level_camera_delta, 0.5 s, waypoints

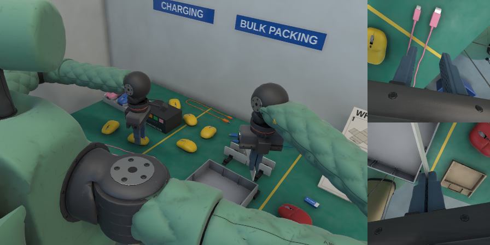R 220 551 626, -1 100 1, 100 1 -4, 1. L -130 633 849, 0 100 0, -25 0 -97, 34. Base. Camera 750, 2 55 83, 100 -4 0

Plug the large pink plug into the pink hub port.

R540499451500513499499 L525527484500507500500 B500500500
